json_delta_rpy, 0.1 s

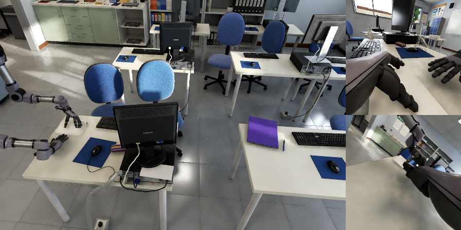R 371 -170 717, 8 38 -92, 20 90 39, 28, tips 55 104 74, 30 140 101, 5 153 102, -20 145 97, -44 122 85. L 441 7 773, -12 -70 -71, -92 35 -19, 96, tips 16 12 123, 26 -104 125, 5 -106 125, -16 -106 122, -39 -99 105. Base. Camera 1016 -1398 1979, 14 76 -64, 99 -17 2

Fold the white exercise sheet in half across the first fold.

{"right": {"position": {"x": 1.5, "y": 2.1, "z": -0.4}, "rotation": {"roll": 0.3, "pitch": 0.0, "yaw": -0.3}}, "left": {"position": {"x": 0.7, "y": 1.1, "z": -0.5}, "rotation": {"roll": 0.0, "pitch": -0.3, "yaw": 0.2}}}
